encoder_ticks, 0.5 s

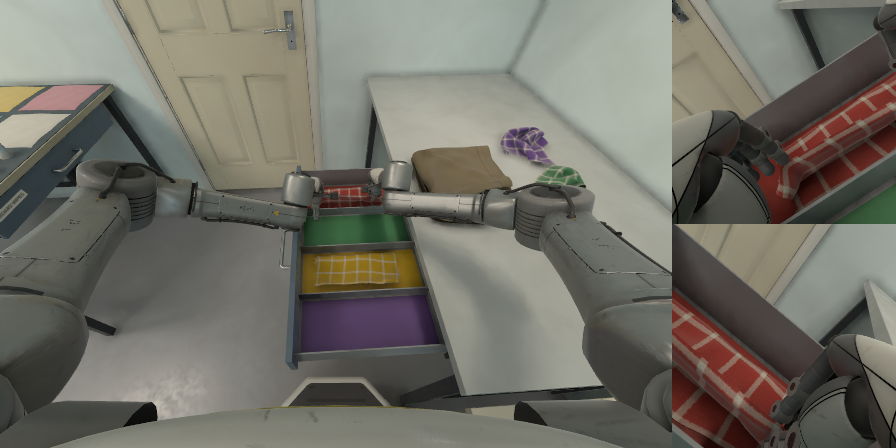R joints 60 36 -85 76 26 -42 76, 776 -133 723, 9 1 -100, 98 15 9, 0, tips 17 39 135, 25 54 136, 6 55 137, -12 51 131. L joints 67 36 -97 92 22 -55 106, 710 57 747, 8 -10 -99, -100 -2 -8, 91, tips 10 2 133, 27 -105 135, 7 -104 135, -12 -105 131. Torso joints 682. Base. Head 0 52. Camera 132 0 1374, 62 0 -79, 0 -100 0
2728,2462,1076,2916,2348,1566,2915,0,17,39,135,25,54,136,6,55,137,-12,51,131,2809,2461,950,3093,2294,1423,3252,91,10,2,133,27,-105,135,7,-104,135,-12,-105,131,682,0,0,2048,2047,2635

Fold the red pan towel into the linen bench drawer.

2727,2469,1076,2914,2351,1571,2909,0,19,65,126,22,41,131,6,44,132,-12,52,131,2810,2469,952,3099,2296,1413,3255,90,10,1,133,20,-103,135,6,-105,135,-12,-105,131,682,0,0,2048,2047,2635
